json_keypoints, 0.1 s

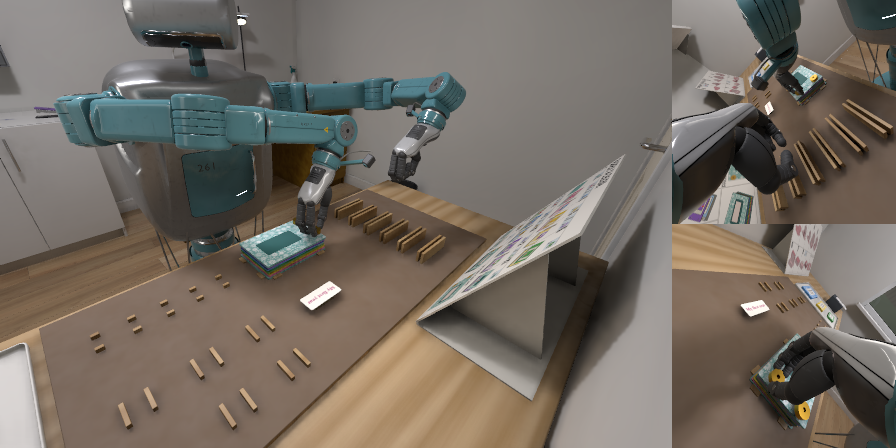R 492 46 864, 0 0 -100, 20 -98 0, 17, tips 16 30 124, 24 62 125, 6 61 126. L 572 257 942, 0 0 -100, -1 100 0, 2, tips 18 -35 106, 18 -59 108, 6 -44 74. Base. Camera 932 -350 1230, -59 62 -52, 71 70 4
{"right": {"points": [492.0, 46.0, 983.7, 488.3, 64.1, 863.7, 495.7, 28.0, 863.7], "thumb": [15.7, 29.9, 124.2], "index": [24.2, 62.4, 125.2], "middle": [6.2, 61.1, 125.5]}, "left": {"points": [571.6, 256.9, 1061.9, 571.9, 268.1, 942.0, 572.1, 246.2, 941.9], "thumb": [17.7, -34.7, 105.9], "index": [18.3, -59.5, 107.7], "middle": [6.4, -43.6, 74.1]}, "base": [0.0, 0.0, 0.000]}

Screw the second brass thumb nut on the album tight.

{"right": {"points": [492.0, 46.0, 984.7, 486.3, 64.0, 864.7, 497.7, 28.1, 864.7], "thumb": [15.7, 28.9, 124.2], "index": [24.2, 63.4, 125.2], "middle": [6.2, 62.1, 125.6]}, "left": {"points": [571.5, 257.1, 1061.8, 571.9, 268.3, 941.9, 572.1, 246.4, 941.8], "thumb": [17.6, -34.6, 105.9], "index": [18.2, -59.7, 107.8], "middle": [5.8, -43.6, 74.4]}}
